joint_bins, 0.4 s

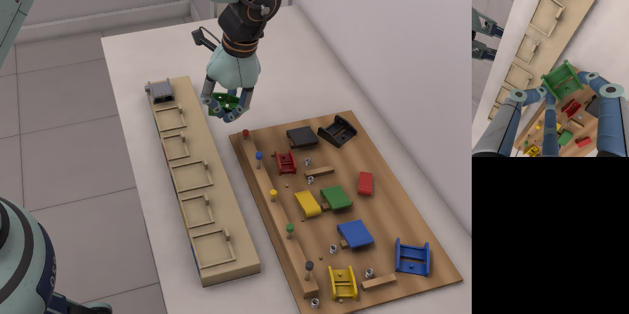R joints -16 23 101 5 57 8, 423 156 123, -16 7 -98, 98 9 -16, 30, tips 0 -6 145, 46 29 148, -8 5 150. Torso joints 280. Base. Camera 273 -580 794, 16 67 -73, 97 -23 0

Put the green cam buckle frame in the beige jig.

117 115 152 137 108 189 28 128 128 128 128 128 128 128 128 128 128 128 128 128
